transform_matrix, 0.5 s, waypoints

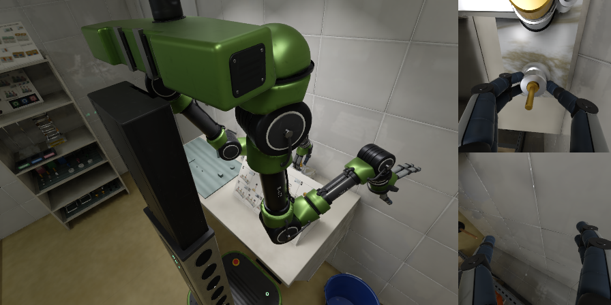R 539 -437 294, 78 -37 -50, 51 -9 86, 126, tips 0 -75 146, 12 74 147, -12 74 147. L 598 -13 103, -9 1 -100, 99 -11 -9, 33, tips 0 25 145, 12 -25 147, -12 -25 146. Base. Camera -224 -472 939, 48 63 -61, 73 -67 -12
right matrix: 0.361 0.510 0.781 0.539 0.925 -0.089 -0.369 -0.437 -0.118 0.856 -0.504 0.294; gripper: 0.126; thumb: 0.000 -0.075 0.146; index: 0.012 0.074 0.147; middle: -0.012 0.074 0.147
left matrix: 0.111 0.990 -0.085 0.598 0.994 -0.111 0.010 -0.013 0.000 -0.086 -0.996 0.103; gripper: 0.033; thumb: 0.000 0.025 0.145; index: 0.012 -0.025 0.147; middle: -0.012 -0.025 0.146
base: 0.000 0.000 0.000

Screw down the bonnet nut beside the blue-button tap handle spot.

right matrix: 0.361 0.510 0.781 0.539 0.925 -0.088 -0.369 -0.437 -0.119 0.856 -0.504 0.294
left matrix: -0.233 0.968 -0.088 0.598 0.972 0.232 -0.019 -0.011 0.002 -0.090 -0.996 0.103; gripper: 0.038; thumb: 0.000 0.029 0.145; index: 0.012 -0.028 0.147; middle: -0.012 -0.028 0.146
